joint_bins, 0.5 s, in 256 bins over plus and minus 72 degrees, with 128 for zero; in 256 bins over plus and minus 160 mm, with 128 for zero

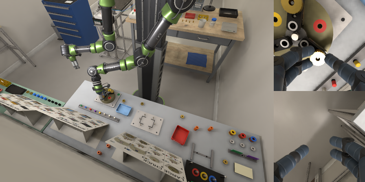R joints 51 1 92 -39 -85 -101, 276 -579 963, -1 0 -100, 64 77 0, 34, tips 0 -26 146, 12 25 147, -12 25 146. L joints -55 22 61 -40 -88 -81, 428 -152 941, 0 0 -100, 76 66 0, 16, tips 0 17 145, 12 -16 146, -12 -17 146. Torso joints 838. Base. Camera 762 405 1808, -48 -32 -81, -50 86 -4

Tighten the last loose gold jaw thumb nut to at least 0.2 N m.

128 128 128 128 128 128 69 128 128 128 128 128 128 128 128 128 129 120 139 130 149 96 3 128 128 128 128 128 128 128 128 128 128 128 128 128
